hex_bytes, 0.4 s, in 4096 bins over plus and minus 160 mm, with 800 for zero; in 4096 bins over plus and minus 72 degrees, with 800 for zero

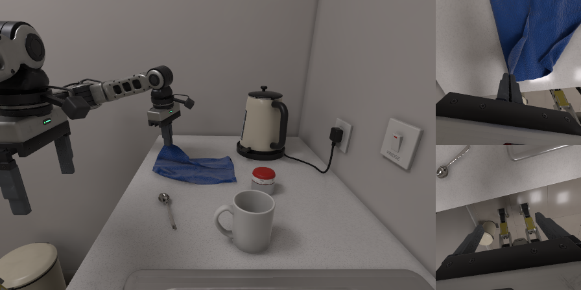R -273 214 352, 0 100 0, 2 0 -100, 110. L -158 293 767, 5 99 9, -40 11 -91, 2. Camera 1275, 1 37 93, 100 -2 0

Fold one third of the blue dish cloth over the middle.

8008008008008008000007F9A6A90091D7DD90BF94
